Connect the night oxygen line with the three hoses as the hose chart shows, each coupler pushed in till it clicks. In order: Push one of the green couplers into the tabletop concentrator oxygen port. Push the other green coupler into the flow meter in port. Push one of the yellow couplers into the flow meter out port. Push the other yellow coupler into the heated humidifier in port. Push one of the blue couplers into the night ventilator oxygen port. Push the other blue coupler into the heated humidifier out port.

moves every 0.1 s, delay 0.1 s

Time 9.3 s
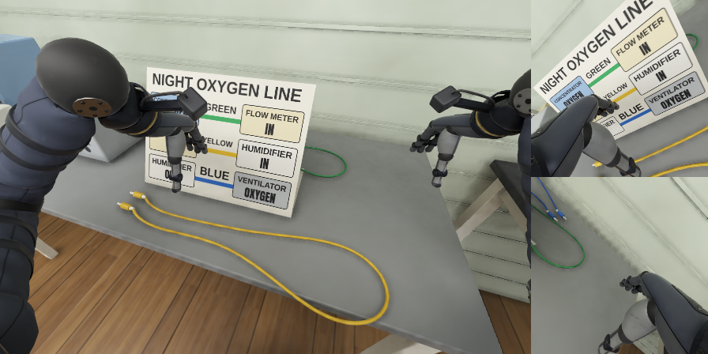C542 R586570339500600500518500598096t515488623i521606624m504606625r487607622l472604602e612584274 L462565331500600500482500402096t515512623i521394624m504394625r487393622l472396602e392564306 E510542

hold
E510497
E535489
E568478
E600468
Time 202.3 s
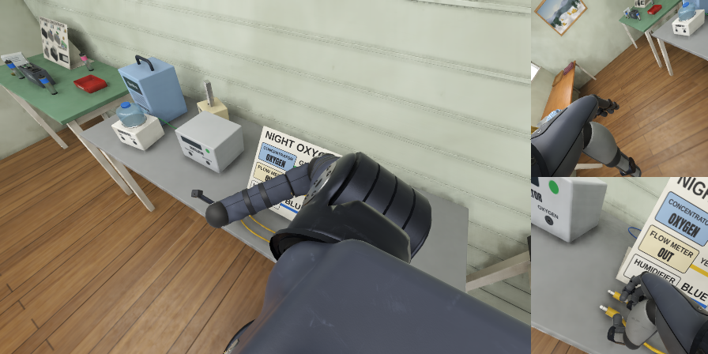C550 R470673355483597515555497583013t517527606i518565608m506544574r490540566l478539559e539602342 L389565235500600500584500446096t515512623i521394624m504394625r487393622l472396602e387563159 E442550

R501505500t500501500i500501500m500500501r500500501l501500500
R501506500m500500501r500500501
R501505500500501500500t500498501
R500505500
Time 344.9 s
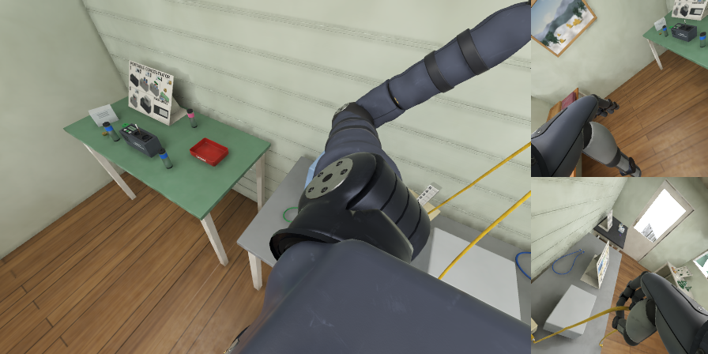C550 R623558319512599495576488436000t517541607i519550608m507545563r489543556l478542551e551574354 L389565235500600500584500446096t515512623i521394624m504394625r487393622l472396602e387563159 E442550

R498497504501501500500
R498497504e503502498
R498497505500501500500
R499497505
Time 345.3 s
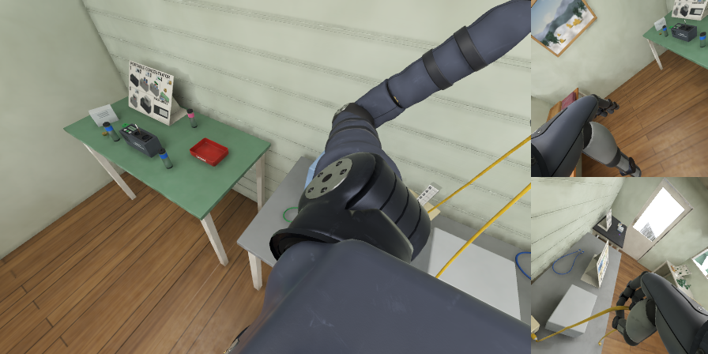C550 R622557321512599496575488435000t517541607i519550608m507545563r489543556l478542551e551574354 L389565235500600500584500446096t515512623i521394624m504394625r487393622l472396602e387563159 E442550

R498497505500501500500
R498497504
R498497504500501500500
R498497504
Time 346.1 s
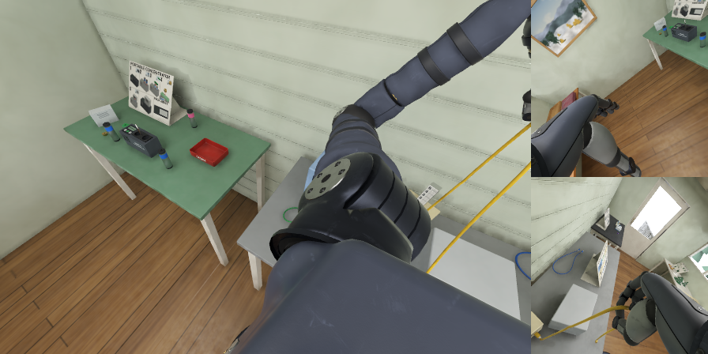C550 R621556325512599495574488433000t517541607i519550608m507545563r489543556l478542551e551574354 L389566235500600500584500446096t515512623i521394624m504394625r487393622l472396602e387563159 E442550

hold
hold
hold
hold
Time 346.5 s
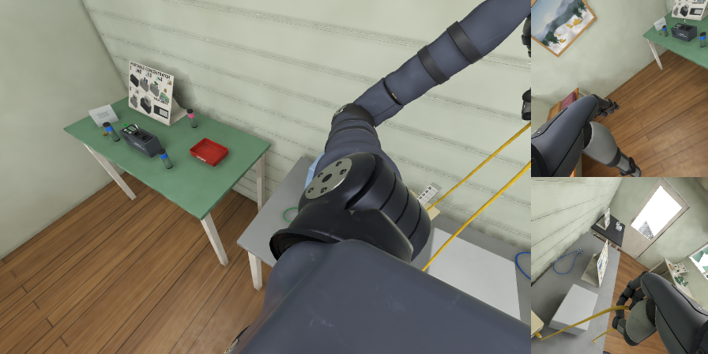C550 R621556326512599495574488433000t517541607i519550608m507545563r489543556l478542551e551574354 L389566235500600500584500446096t515512623i521394624m504394625r487393622l472396602e387563159 E442550

hold
hold
hold
hold
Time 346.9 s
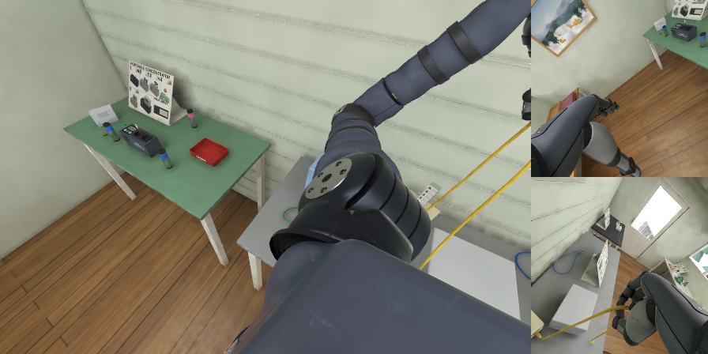C550 R621556326512599495574488433000t517541607i519550608m507545563r489543556l478542551e551574354 L389566235500600500584500446096t515512623i521394624m504394625r487393622l472396602e387563159 E442550

hold
hold
hold
hold
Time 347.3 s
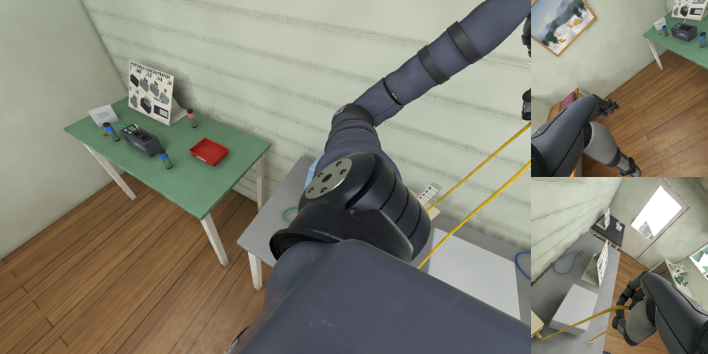C550 R621556326512599495574488433000t517541607i519550608m507545563r489543556l478542551e551574354 L389566235500600500584500446096t515512623i521394624m504394625r487393622l472396602e387563159 E442550

hold
hold
hold
hold
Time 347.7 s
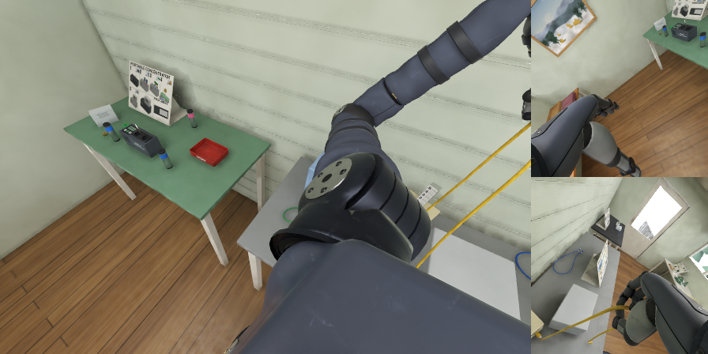C550 R621556326512599495574488433000t517541607i519550608m507545563r489543556l478542551e551574354 L389566235500600500584500446096t515512623i521394624m504394625r487393622l472396602e387563159 E442550

hold
hold
hold
hold
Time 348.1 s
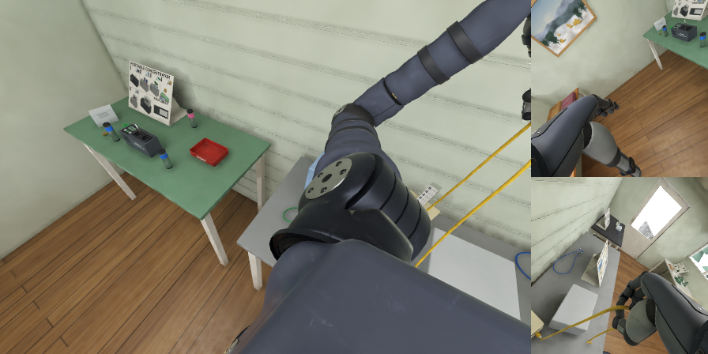C550 R621556326512599495574488433000t517541607i519550608m507545563r489543556l478542551e551574354 L389566235500600500584500446096t515512623i521394624m504394625r487393622l472396602e387563159 E442550

hold
hold
hold
hold
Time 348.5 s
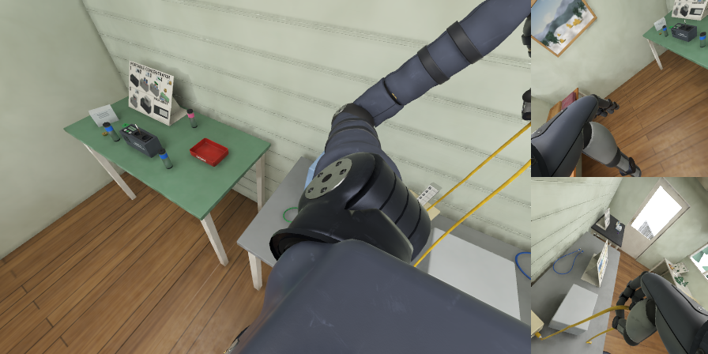C550 R621556326512599495574488433000t517541607i519550608m507545563r489543556l478542551e551574354 L389566235500600500584500446096t515512623i521394624m504394625r487393622l472396602e387563159 E442550

hold
hold
hold
hold
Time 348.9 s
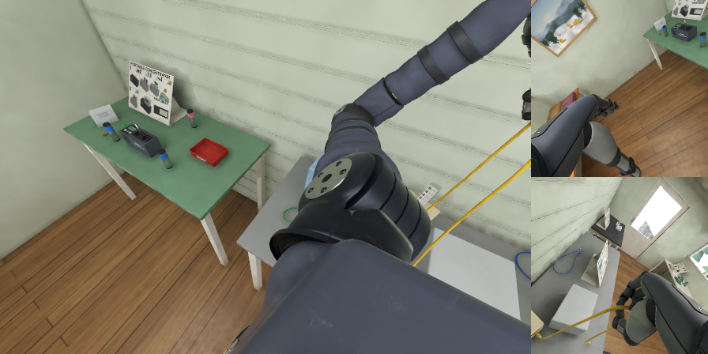C550 R621556326512599495574488433000t517541607i519550608m507545563r489543556l478542551e551574354 L389566235500600500584500446096t515512623i521394624m504394625r487393622l472396602e387563159 E442550

hold
hold
hold
hold
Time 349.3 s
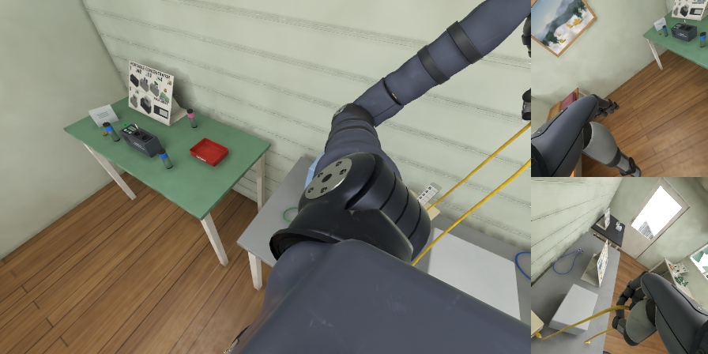C550 R621556326512599495574488433000t517541607i519550608m507545563r489543556l478542551e551574354 L389566235500600500584500446096t515512623i521394624m504394625r487393622l472396602e387563159 E442550

hold
hold
hold
hold
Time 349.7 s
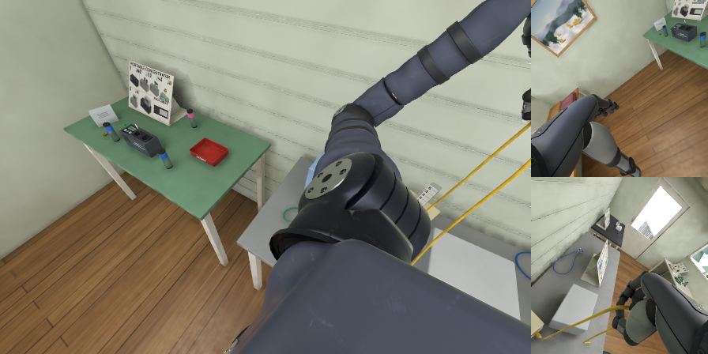C550 R621556326512599495574488433000t517541607i519550608m507545563r489543556l478542551e551574354 L389566235500600500584500446096t515512623i521394624m504394625r487393622l472396602e387563159 E442550

hold
hold
hold
hold
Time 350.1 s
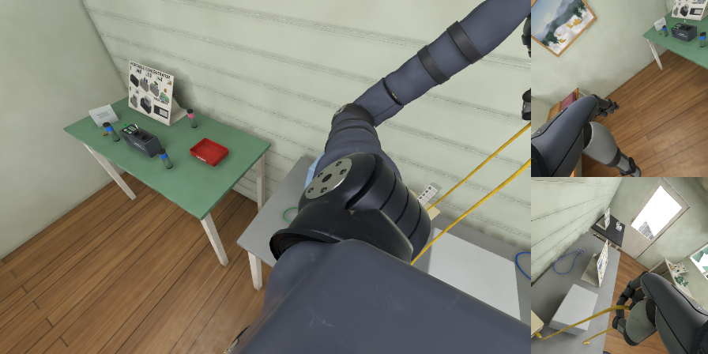C550 R621556326512599495574488433000t517541607i519550608m507545563r489543556l478542551e551574354 L389566235500600500584500446096t515512623i521394624m504394625r487393622l472396602e387563159 E442550

hold
hold
hold
hold
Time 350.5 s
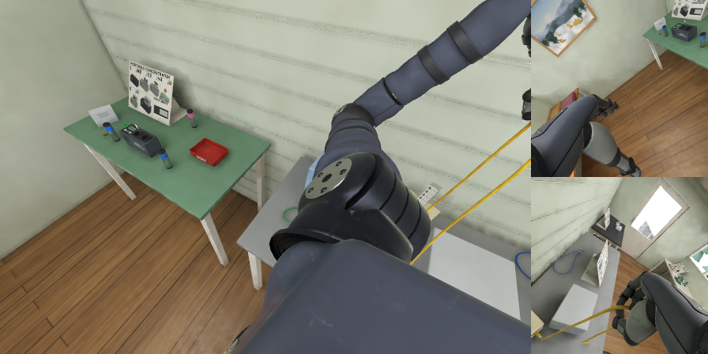C550 R621556326512599495574488433000t517541607i519550608m507545563r489543556l478542551e551574354 L389566235500600500584500446096t515512623i521394624m504394625r487393622l472396602e387563159 E442550

hold
R499498501
R499497504
R499496506499500500500e497496503
R500496505
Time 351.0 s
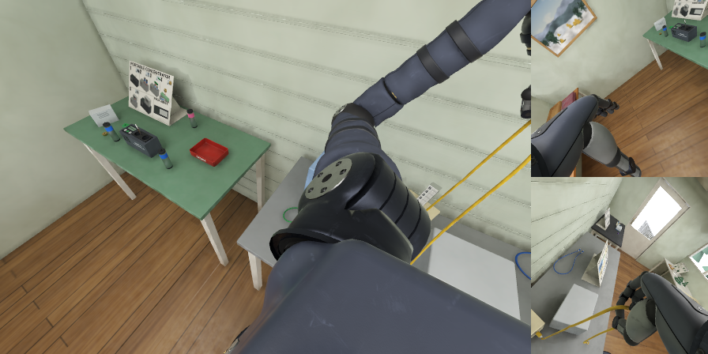C550 R621555327512599495574488433000t517541607i519550608m507545563r489543556l478542551e551574354 L389566235500600500584500446096t515512623i521394624m504394625r487393622l472396602e387563159 E442550

R500497505500500499500
R500497505e496498502
R500497505
R499497505500500500500
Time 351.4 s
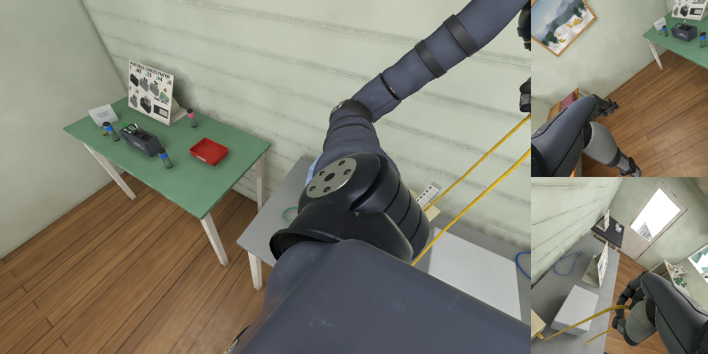C550 R621554329512599494574487434000t517541607i519550608m507545563r489543556l478542551e549572355 L389565235500600500584500446096t515512623i521394624m504394625r487393622l472396602e387563159 E442550

R499497504499501499500
R500497504
R500496505e497496502
R500496505
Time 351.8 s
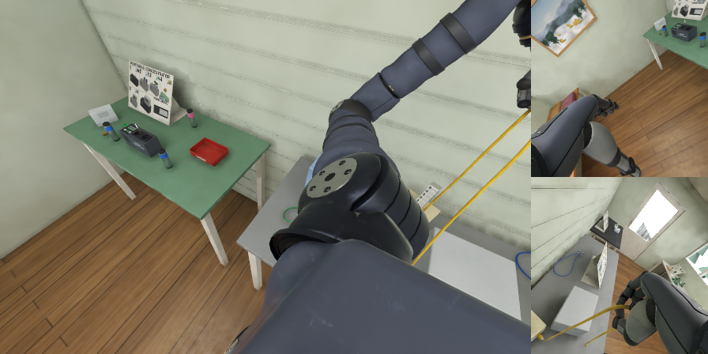C550 R621553332513599493573485433000t517541607i519550608m507545563r489543556l478542551e549572355 L389565235500600500584500446096t515512623i521394624m504394625r487393622l472396602e387563159 E442550

R500497504
R500497504499500499500e497497502
R500497505
R499497505
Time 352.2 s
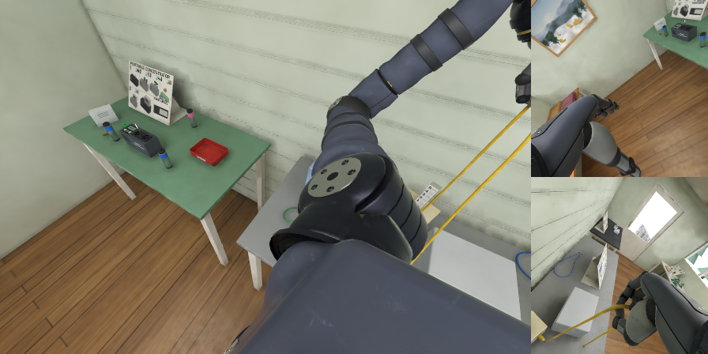C550 R621552334514599492573484433000t517541607i519550608m507545563r489543556l478542551e547571356 L389565235500600500584500446096t515512623i521394624m504394625r487393622l472396602e387563159 E442550

R499497504
R500497504
R500497505500500499500
R500497505
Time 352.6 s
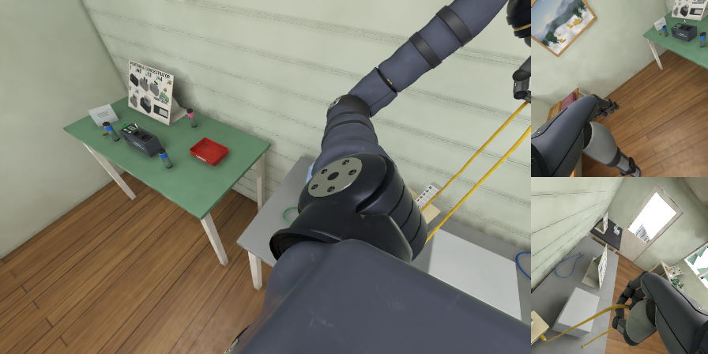C550 R622551336514599492573484433000t517541607i519550608m507545563r489543556l478542551e547570357 L389565235500600500584500446096t515512623i521394624m504394625r487393622l472396602e387563159 E442550

R500497505e498496501
R500497505
R499497505499500500500
R499497505e497496502
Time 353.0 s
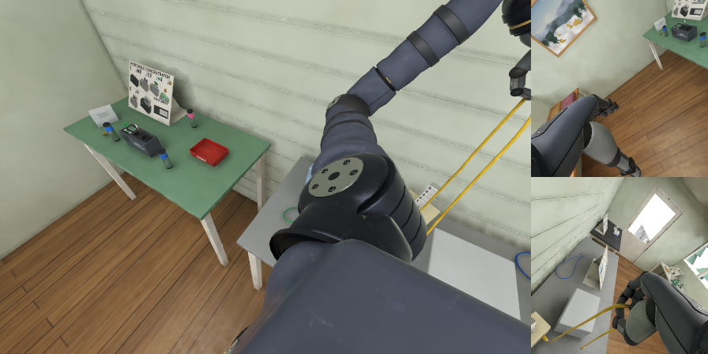C550 R622551339515599491572483433000t517541607i519550608m507545563r489543556l478542551e547570357 L389566235500600500584500446096t515512623i521394624m504394625r487393622l472396602e387563159 E442550

R500496505
R501497505
R501497505
R501497505
